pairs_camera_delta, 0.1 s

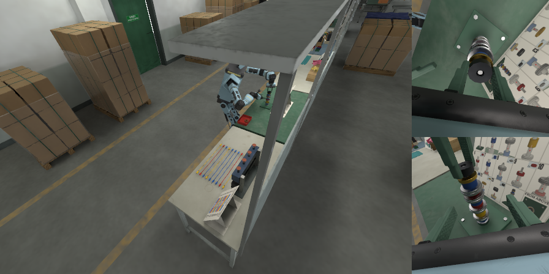R 778 -548 2307, 91 -5 41, 35 63 -69, 88. L 859 -614 2319, 7 72 69, 97 12 -22, 38. Base. Camera 2272, -7 -72 -69

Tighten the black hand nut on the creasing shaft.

R: position x=+0 y=+0 z=+0 | L: rotation rx=+0.0 ry=+0.1 rz=+0.0 grip=-6 | base forward=+0 left=+0 turn_left=+0.0
